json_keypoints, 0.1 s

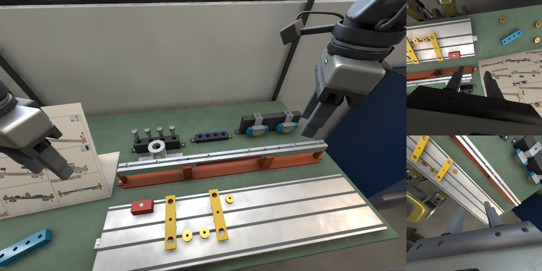R 320 -236 312, 0 0 -100, 85 -52 0, 46. L 300 236 270, 0 3 -100, 32 95 3, 46. Base. Head -7 46. Camera 120 -10 505, 69 -8 -72, -12 -99 0
{"right": {"points": [319.5, -235.8, 431.6, 291.7, -218.4, 311.6, 347.5, -252.7, 311.6]}, "left": {"points": [300.2, 232.0, 390.0, 310.6, 267.3, 271.1, 289.5, 204.8, 269.0]}, "base": [0.0, 0.0, 0.000], "head": [-0.122, 0.800]}

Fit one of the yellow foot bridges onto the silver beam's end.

{"right": {"points": [319.6, -235.8, 431.6, 291.8, -218.3, 311.6, 347.6, -252.7, 311.6]}, "left": {"points": [300.1, 232.1, 390.0, 310.4, 267.4, 271.1, 289.3, 204.9, 269.0]}, "base": [3.4, 0.0, 0.003]}
